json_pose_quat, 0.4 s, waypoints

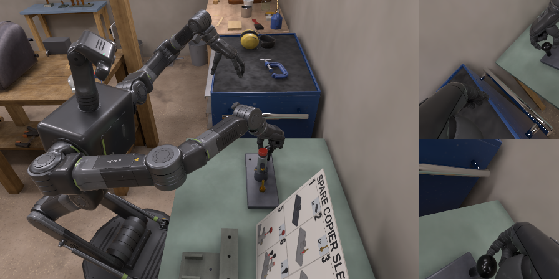R 610 198 891, 0 2 -100, 73 69 1, 20, tips 16 24 124, 14 73 125, 6 45 69, -10 42 62, -22 40 57. L 392 430 1059, 0 0 -100, -100 0 0, 96, tips 15 12 123, 21 -106 124, 4 -106 125, -13 -107 122, -28 -104 102. Base. Camera 681 -625 1617, -26 72 -64, 95 30 -6
{"right": {"position": [0.610, 0.198, 0.891], "rotation": [0.001, -0.396, -0.918, -0.008], "gripper": 0.020, "thumb": [0.016, 0.024, 0.124], "index": [0.014, 0.073, 0.125], "middle": [0.006, 0.045, 0.069], "ring": [-0.010, 0.042, 0.062], "little": [-0.022, 0.040, 0.057]}, "left": {"position": [0.392, 0.430, 1.059], "rotation": [0.001, 0.707, -0.707, 0.000], "gripper": 0.096, "thumb": [0.015, 0.012, 0.123], "index": [0.021, -0.106, 0.124], "middle": [0.004, -0.106, 0.125], "ring": [-0.013, -0.107, 0.122], "little": [-0.028, -0.104, 0.102]}, "base": [0.000, 0.000, 0.000]}

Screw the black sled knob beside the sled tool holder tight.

{"right": {"position": [0.610, 0.198, 0.890], "rotation": [0.001, -0.396, -0.918, -0.007], "gripper": 0.009, "thumb": [-0.005, 0.032, 0.124], "index": [0.034, 0.064, 0.125], "middle": [0.006, 0.045, 0.068], "ring": [-0.010, 0.042, 0.061], "little": [-0.022, 0.041, 0.057]}, "left": {"position": [0.393, 0.430, 1.058]}}
